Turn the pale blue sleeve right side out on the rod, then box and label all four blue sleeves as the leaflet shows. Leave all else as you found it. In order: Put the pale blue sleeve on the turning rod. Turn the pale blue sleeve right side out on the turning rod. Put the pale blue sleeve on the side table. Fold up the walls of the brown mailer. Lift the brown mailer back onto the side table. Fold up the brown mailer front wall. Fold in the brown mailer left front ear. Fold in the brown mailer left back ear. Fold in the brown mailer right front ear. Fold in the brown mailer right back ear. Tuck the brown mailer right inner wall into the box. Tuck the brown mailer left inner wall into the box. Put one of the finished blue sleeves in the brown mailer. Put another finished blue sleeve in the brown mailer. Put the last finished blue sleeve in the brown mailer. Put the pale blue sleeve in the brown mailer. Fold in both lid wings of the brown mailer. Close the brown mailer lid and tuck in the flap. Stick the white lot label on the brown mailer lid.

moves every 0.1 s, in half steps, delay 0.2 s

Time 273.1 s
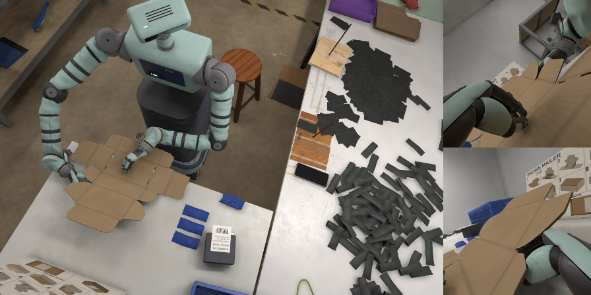C565 R394806343591540505514481403004t512531605i518547605m504548606e355753423 L422809360458569441539573557000t513464603i518452605m503452605e524794394

hold
Lt498527503
Rt503501500 Lt498527503
L504510501t498528503
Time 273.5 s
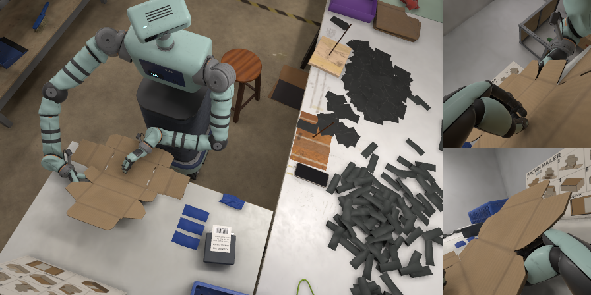C565 R394806343591541505514481403004t511530605i518547605m504548606e355753423 L422809360458569441539573557000t513465603i518452605m503452605e524794394

R503492503498498502500t504502499 L504512501
R505484507485492501500 L504514501t498528503
R506478509475486501500 Lt498529503
R506476509475480503500t504501500
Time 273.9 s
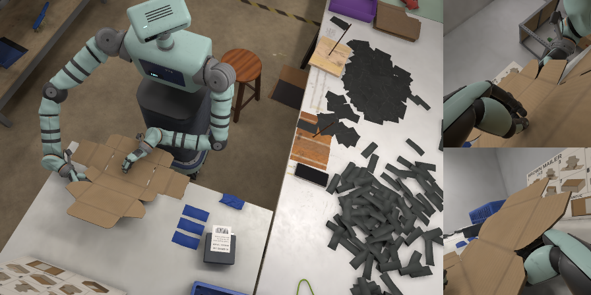C565 R394804344591541505516476404004t511531604i518547605m504548606e355754423 L422809360458569441539573556000t513465603i518452605m503452605e524794394

R508478512474476505500t505501500 L502514500t497530503
R507480514474478507500 Lt497531503
R508482512476482507500
R505488507487490505500 Lt498532503
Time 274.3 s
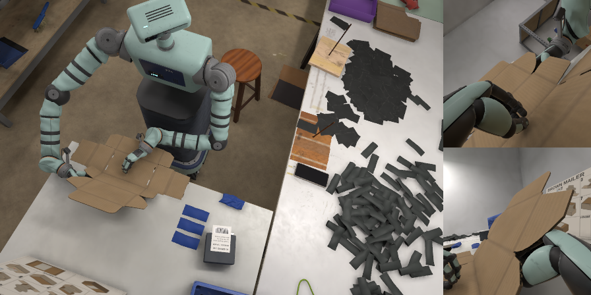C565 R395801346589545511532458415004t512531604i518547605m504548606e357755420 L422809360458569441539573557000t513465603i518452605m503452605e524794394

R501494504496496501500t505501500
R502496502t505501500 Lt498533503
Rt505501500
R502494502498500502500 Lt498534502
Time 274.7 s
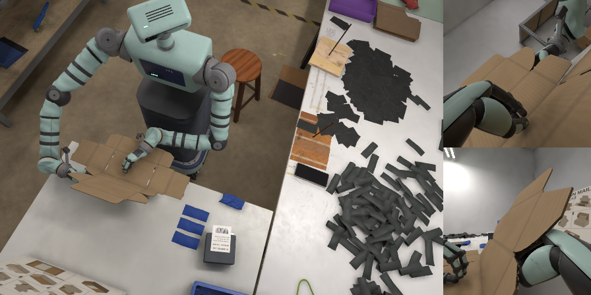C565 R395800347587547512536453420004t512531604i518547605m504548606e358755420 L422809360458569441539573557000t513465603i518452605m503452605e524794394

R504490509487494505500t505501500
R507488514474488507500 Lt498535502
R507486514470486508500
R507488514467486509500t505501500
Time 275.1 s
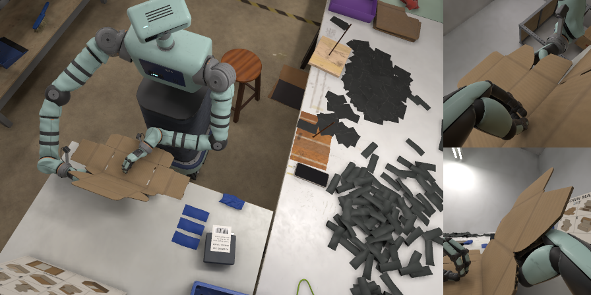C565 R396799348586550511540448425004t513531604i518547605m504548606e357754420 L422809360458569441539573557001t513466602i518452605m503452605e524794394

R509488516467488511500
R508488520467492511500 Lt497534503
R508490520465496509500
R508492520467496509500t503501500
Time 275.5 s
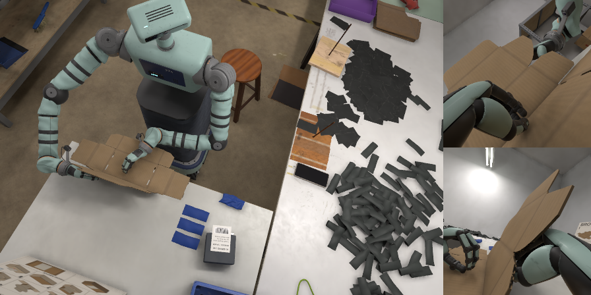C565 R397798352580560503552434446004t514531604i518547605m504548606e354752422 L422809360458569441539573557002t513466602i518452605m503452605e524794394

R511492525478500516500t502501500e470474524
R516494530489504522500e463462531 Lt498533503
R520496533496506528500 Lt498532503
R520500531500506529500t502500500 L504514501
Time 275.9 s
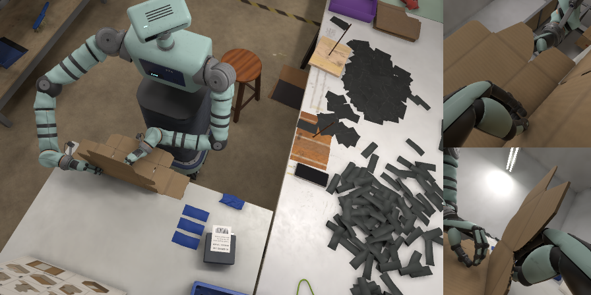C565 R399797356572568492560432458003t513532604i518547605m504548606e348747429 L422809360458569441539573557002t513467603i518452605m503452605e524794394

R514500519501504516500 Lt498531503
hold
Rt505499501 Lt498530503
hold
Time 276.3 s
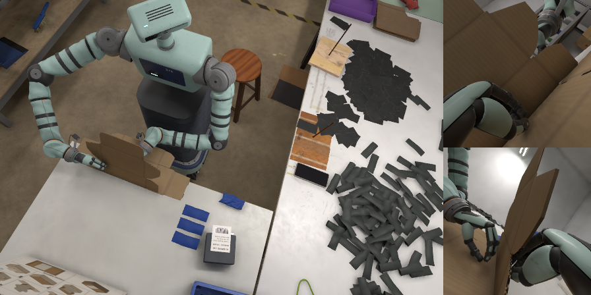C565 R401797360562577489567440457002t511533604i518547605m504548606e343742433 L423809360458569441539573557002t513467603i518452605m503452605e524794394

R502500500503500497500t506498501 Lt498529504
R498498491501498484500 Lt498528504
R492498482501496474500 L500514498
R487500477508498471500t507499500
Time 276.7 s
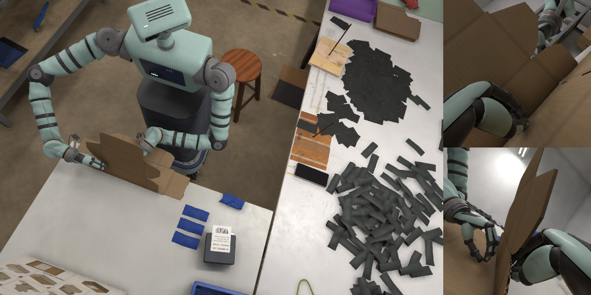C565 R401797360564576489566438457003t511532605i518547605m504548606e343742433 L423809360458569441539572557001t514466604i518452605m503452605e524794394

R487502475513498476500 Lt497529502
R490504478522500482500
R494506480531504488500t502499500
R495506483533506491500t501499500
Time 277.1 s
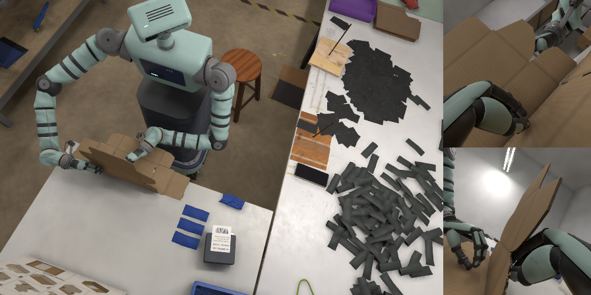C565 R398797355579562497553430452004t516531605i518547605m504548606e351751426 L423809361458569441539573557002t513466604i518452605m503452605e524794395

R495506485533506491500t500499500
R492506488533510491500t499500500
R494506489533512491500
R494508489530514492500t499499501 L500516498
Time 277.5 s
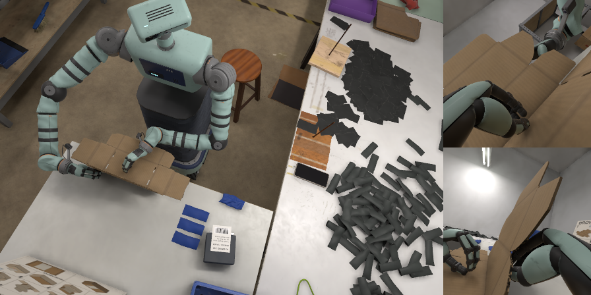C565 R397798351583555507546440434004t515531604i518547605m504548606e354752422 L423809360458569441539573557002t513467604i518452605m503452605e524794395

R496510489530514492500t499499501
R496512489528516492500 Lt497529502
R496514489526518491500 L501514496
R496514489526520491500t499500500
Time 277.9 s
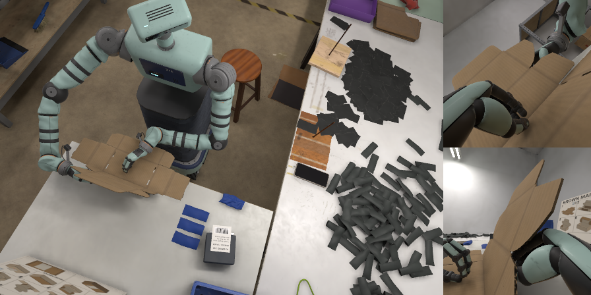C565 R396799349587548510536453420004t514531605i518547605m504548606e355753422 L423809361458569441539573557001t513466604i518452605m503452605e524794395

R496510489524520493500
R499504494513512497500
Rt500500499 Lt497529503
hold
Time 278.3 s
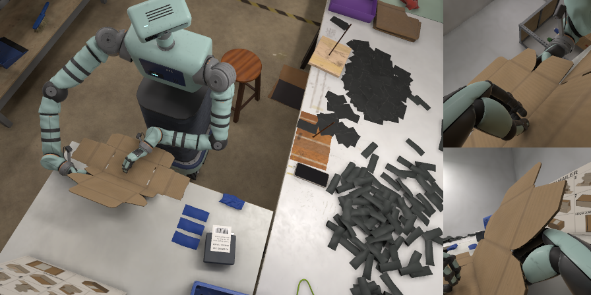C565 R395802346591541506521467408004t513531605i518547605m504548606e354754424 L422809360458569441539572557002t513467603i518452605m503452605e524794395

hold
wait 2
R500500500
hold
R500498498
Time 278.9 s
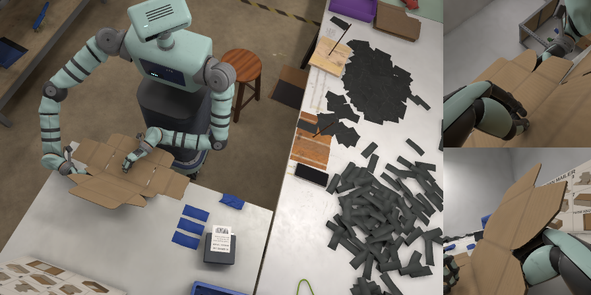C565 R395802346591541506521467408004t513531604i518547605m504548606e354754424 L422809360458569441539572557002t513467603i518452605m503452605e524794395

hold
hold
L502498500500500500500t496529503
Rt500500501 L502494502502498502500
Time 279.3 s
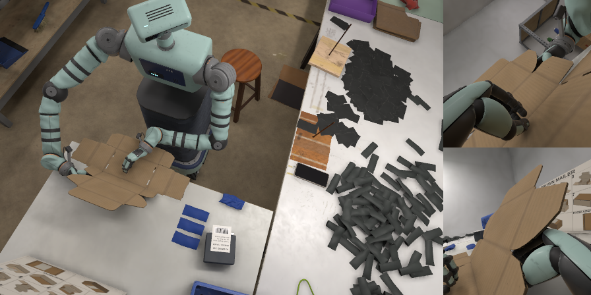C565 R395802346591541506521467408004t513531604i518547605m504548606e354754423 L422809360458569441539572557002t513467603i518452605m503452605e524794395

L503496507503494507500
L503500515505488513500t497523501
Rt500501500 L500500520506484520500t498520501
L498504520505480524500t499517501
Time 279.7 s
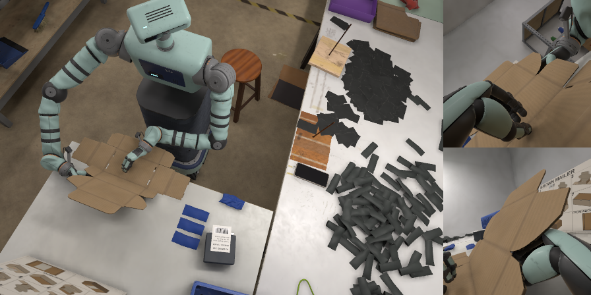C565 R395802346591541506521467408004t513531605i518547605m504548606e354754424 L422807361457568440532573560011t511476605i518452605m503452605e523796398

R502498502 L498506518507478526500t501513501
L496504518507478526500t502511502e472518545
L494504517507480526500t503510502
L494504517507480526500t503508501
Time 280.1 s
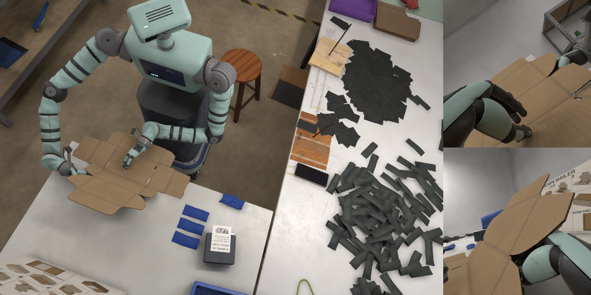C565 R395802346591541506521467408004t513531605i518547605m504548606e354754424 L422807365454562436508574567012t510476606i518452605m503452605e518801408

L494506517505482524500t503507501
L497508514505486517500t502506501
L500512510504490511500t501506501
L501518506503494507500t500505500
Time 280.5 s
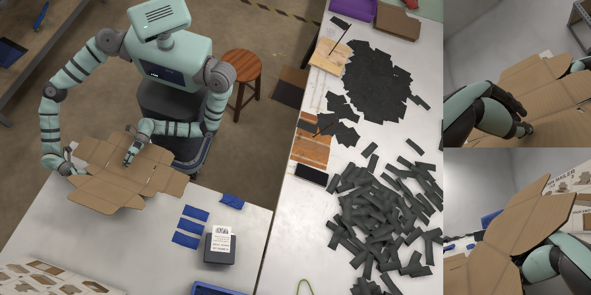C565 R395802346591541506521467408003t513531605i518547605m504548606e354754424 L421808368453557433488571569009t514474606i518452605m503452605e512803417

L499522504t499507501
Rt500500499 Lt498509501
L500512498t496513502
hold
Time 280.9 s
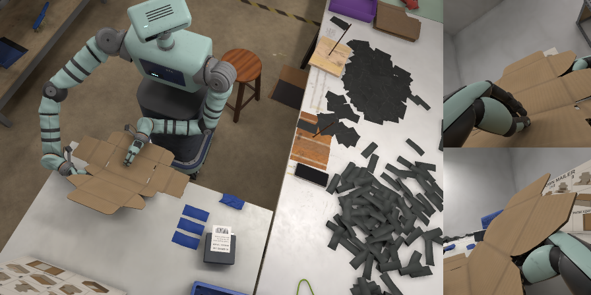C565 R395802346591541506521467408003t512531605i518547605m504548606e354754424 L421810369453556432484570569000t516464604i518452605m503452605e511803419

Lt494516503
Lt493517504
L501510496t493518504
L501512496t492519504
L501514496t491520503
Rt500500501 Lt490521503
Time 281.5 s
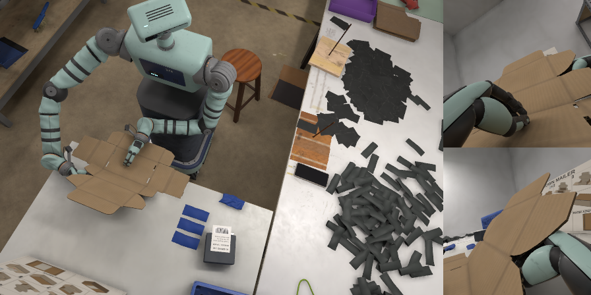C565 R395802346591541506521467408003t513532604i518547605m504548606e354754423 L421810369452556432484570569000t516463603i518452605m503452605e511803420

Lt489523503
Lt489524504
Lt488525504
Lt487526504
R502498502 Lt487527503
R501494513493494503500 L501516494t486528503
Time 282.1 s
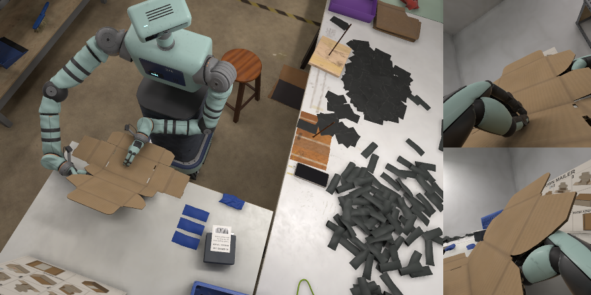C565 R395802346591541506521467408003t512531605i518547605m504548606e354754423 L420810369452556432483570569000t516463603i518452605m503452605e511803420

R501490523487488505500t500500499 Lt486529502
R504488521480484508500 Lt485530502
R507486516474482509500 Lt485531502
R508484512472482508500t501498500 Lt485532502
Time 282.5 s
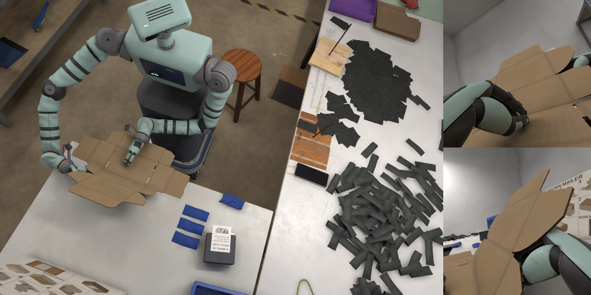C565 R395801351589546508529459414002t512532604i518547605m504548606e353753425 L420810369452556432483570569000t515463603i518452605m503452605e511803420

R508484510469484510500 Lt484533501
R508486512467486509500 Lt484534501
R507486514467486509500 Lt483535501
R507488514467488509500t501499501 L503514497
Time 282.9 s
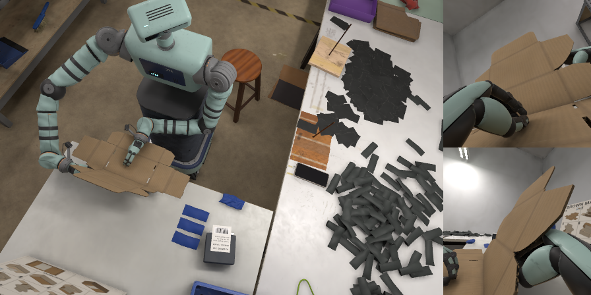C565 R396799353584554507542443430004t512531604i518547605m504548606e352752425 L420810369452556432483570569000t515463602i518452605m503452605e511803420

R509488514465492509500t501499501 Lt483536501
R511488517465496511500 Lt482536501
R512488519468496514500 Lt482537501
R517488526478498518500 L503514497
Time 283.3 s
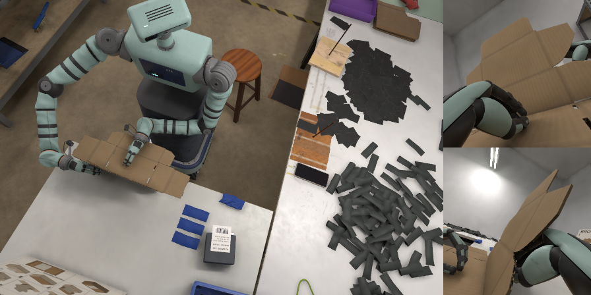C565 R398797356579561497551431449005t513530605i518547605m504548606e349751429 L420810369452556432483570569000t514464602i518452605m503452605e511803420

R522490531489502524500t501501500 Lt482537500
R525496534496506530500 Lt483537499
R525504534499508533500t502502500i500502501 L503516497
R524516532501508535500t504501500 L505514497
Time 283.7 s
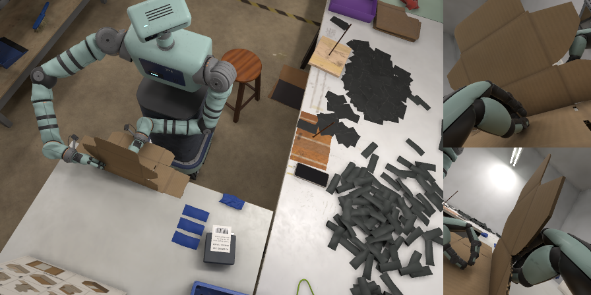C565 R401796362567574488563436456004t510530605i517547605m504548606e342744436 L420809369452556432483570569000t513465603i518452605m503452605e511803420

R523524525503506533500t506500500i501501500
R515516515502504521500t507498501 L503514497
Ri500499500
Rt506497501 Lt485534500
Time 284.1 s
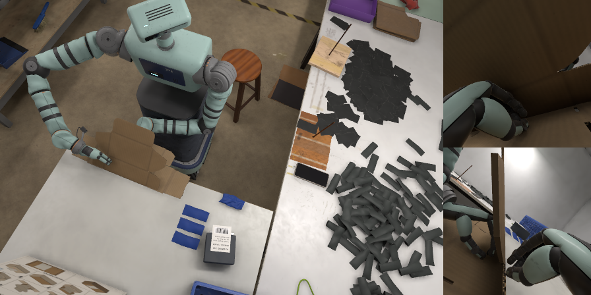C565 R404801367548586485573451453002t511534604i518548605m504548606e340737439 L420809369452556432483570569003t512467603i518452605m503452605e511803420

Rt506496501 L503514497
R500498498502500498500 Lt486533500
R496492491503496486500t506495502
R490484481502494472500t506495502 Lt487532500
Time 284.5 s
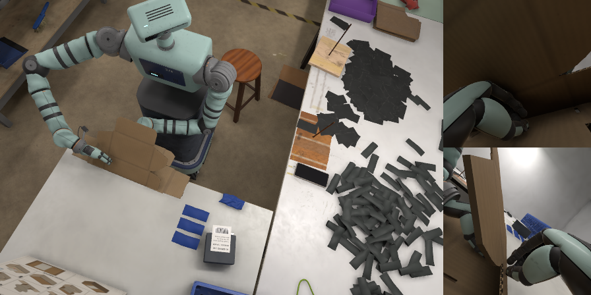C565 R404800367548586485573451453001t512534604i518547606m504548606e340737439 L420809369452556432483570569003t512468603i518452605m503452605e511803420

R483484472502494464500t504495501 L502514498t487531500
R480488467502494464500
R479496465506494464500t500497500 Lt487530501
R479502463513498468500t499498500
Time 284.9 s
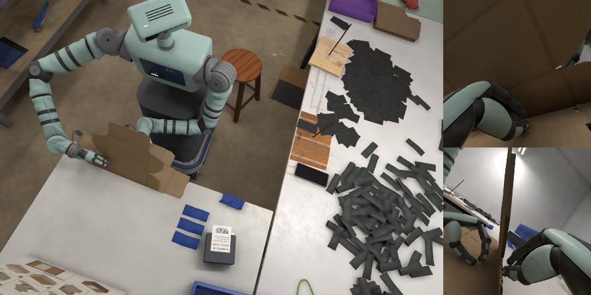C565 R402797363565575489564438455004t517530605i518547606m504548606e341743437 L420809369452556432483570569003t512468603i518452605m503452605e511803420

R482506470521502476500t498499500 Lt488529501
R488508481530504484500t498500500
R491506484533506487500t498500500
R493506484533508489500 Lt489528500
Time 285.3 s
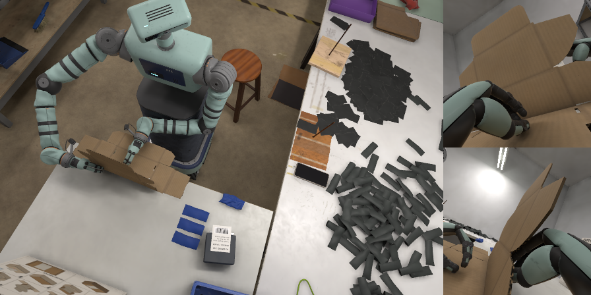C565 R398797357580560499550433446006t515529605i518547606m504548606e349751429 L420809369452556432483570569003t512468604i518452605m503452605e511803420

R493508486533510491500t499500500 Lt489528501
R492510488533514491500t499501500
R493510486531516490500
R491512486531516490500 Lt489528501
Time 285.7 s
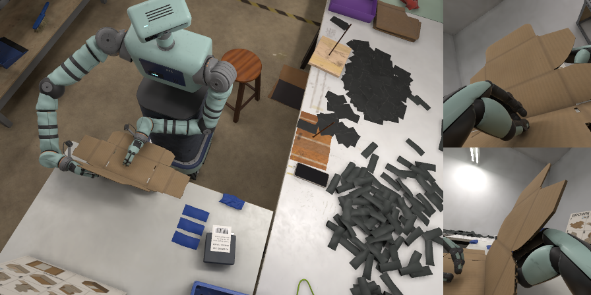C565 R396799354585552507540445427005t513530605i518547606m504548606e351753426 L420809369452556432483570569003t512468604i518452605m503452605e511803420

R493512484531518490500t500501500 Lt490528501
R497510485528516492500
R500506492517510495500
hold
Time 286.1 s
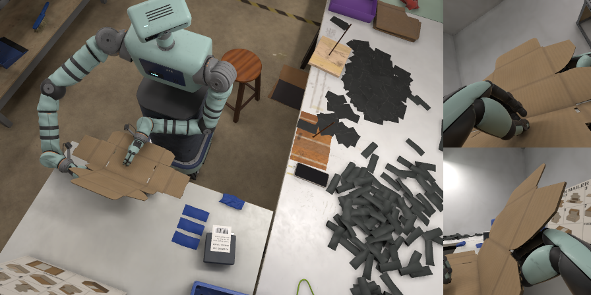C565 R395801350590544508526461412004t513531605i518547606m504548606e352754426 L420809369452556432483570569003t512468604i518452605m503452605e511803420

hold
L502516498t490527502
hold
Lt490527502
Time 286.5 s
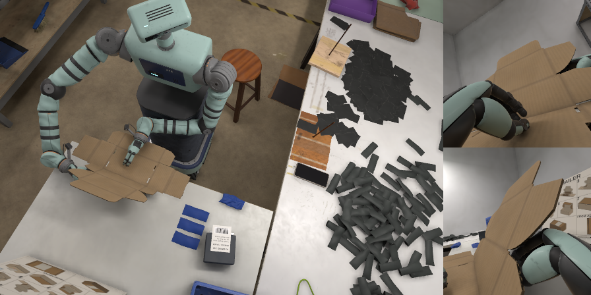C565 R394802350590543507525463410004t513531605i518547606m504548606e352754426 L420809369452556432483570569002t513467603i518452605m503452605e511803420

hold
L501514496
R502498498
Lt490528501
hold
Lt490529501
Lt490529502
L503494503
L504488509498504498500t490528502
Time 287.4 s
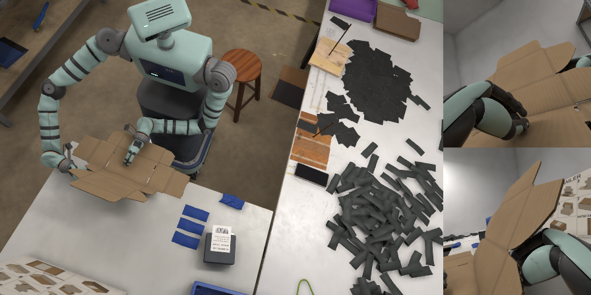C565 R395802350590543507525463410004t513531605i518547606m504548606e352754426 L420809369452556432483570569002t513467603i518452605m503452605e511803420

R502498500 L507492524493510496500
L513498544485520493500t493519500
L513502554482528490500t495516500
L512506560482530488500t496514501e547494473
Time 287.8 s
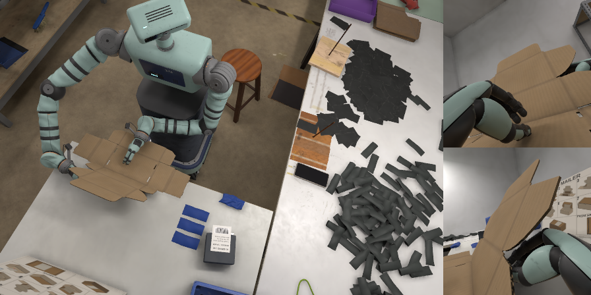C565 R394802349590543507525463410004t513531605i518547606m504548606e352754426 L421807372450555433489573567012t509477605i518452605m503452605e516804419

L512508560482530488500t498509501e543492470
L512504560482530490500t504489500e539490469
L514502560482530490500t507481499e537488469
L514500558482530490500t506483498e534486466
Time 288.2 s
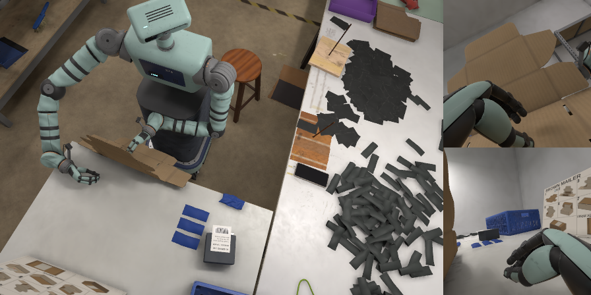C565 R394802349590543507525463410004t513531605i518547606m504548606e352754426 L423808385440551438509582557024t505489606i518452605m503452605e526802413

L513502556482530490500e528484465
L513504556482530490500e524482464
L515506552482530490500t501500500i500499500m500498500
L514506548482530490500
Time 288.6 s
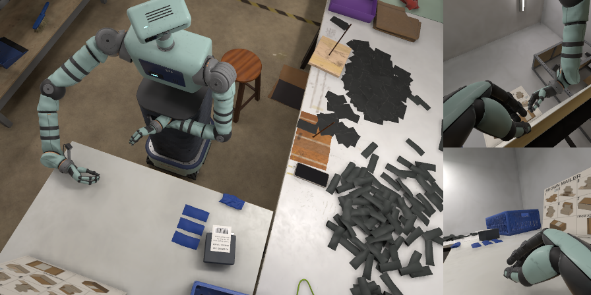C565 R395802350590543507525463410004t513531605i518547606m504548606e352754426 L425808397431547445527587541006t512470604i518452605m503452605e532799406

L511512535487522493500t501506500i500493500m500494500
L508522520493512496500t500507500i500492500m500493500
L504520509
L503510505
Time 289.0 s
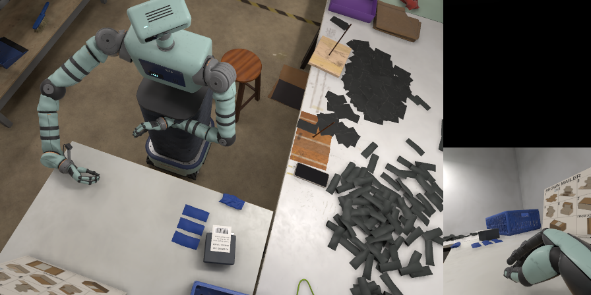C565 R395802349590543507525463410004t513531605i518547606m504548606e352754426 L427810405426546452538589526009t513472604i518450605m503450605e535797402

hold
hold
hold
L521502480508498490500
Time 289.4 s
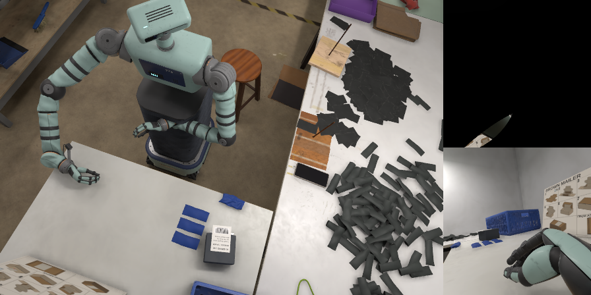C565 R395802350590543507525463410004t513531605i518547606m504548606e352754426 L428814407425546453539589524021t512477604i518444605m503444605e535797402

L539506459517494479500e540478476
L545506452518492473500
L545502452518492473500
L544504454520492474500
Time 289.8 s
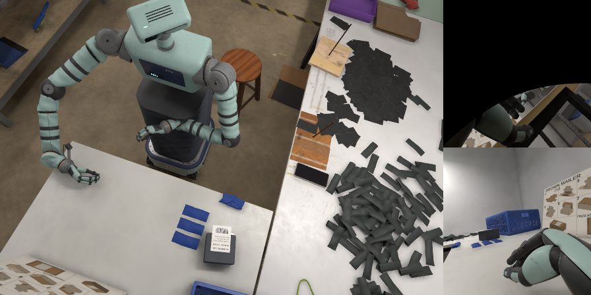C565 R395802350590543507525463410004t513531605i518547606m504548606e352754426 L435815399434560455549580534021t512477604i518444605m503444605e542793398

L544508454520490476500t500501500m500499500e534470476
L539520459520490476500
L534536466520492474500i500499500
L534548476520492476500
